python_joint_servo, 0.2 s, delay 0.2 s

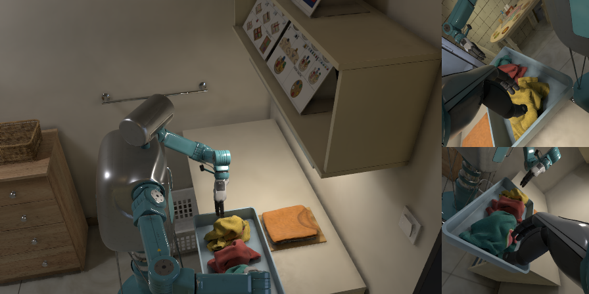R joints 56 89 -53 83 127 -84 -92, 377 -498 151, 0 0 -100, 15 99 0, 41, tips 15 19 124, 22 75 126, 4 75 125. L joints 58 8 -57 111 67 -88 -16, 346 -77 136, 0 0 -100, 17 99 0, 38, tips 15 -21 124, 21 -73 125, 4 -73 125. Torso joints 280. Base. Camera 167 -1284 1378, 13 79 -60, 98 -18 -3
right.servo_j([0.974, 1.558, -0.920, 1.442, 2.222, -1.474, -1.603])
right.gripper.move(0.041)
right.move_thumb(0.015, 0.019, 0.124)
right.move_index(0.022, 0.075, 0.126)
right.move_middle(0.004, 0.075, 0.125)
left.servo_j([1.015, 0.139, -1.000, 1.933, 1.162, -1.530, -0.287])
left.gripper.move(0.038)
left.move_thumb(0.015, -0.021, 0.124)
left.move_index(0.021, -0.073, 0.125)
left.move_middle(0.004, -0.073, 0.125)
torso.move(0.280)
base.move(0.000, 0.000, 0.000)

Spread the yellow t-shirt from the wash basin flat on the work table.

right.servo_j([1.019, 1.557, -0.868, 1.542, 2.175, -1.349, -1.262])
right.gripper.move(0.050)
right.move_thumb(0.015, 0.013, 0.124)
right.move_index(0.022, 0.081, 0.126)
right.move_middle(0.004, 0.081, 0.126)
left.servo_j([1.086, -0.041, -1.119, 1.728, 1.250, -1.483, -0.472])
left.gripper.move(0.039)
left.move_thumb(0.015, -0.020, 0.124)
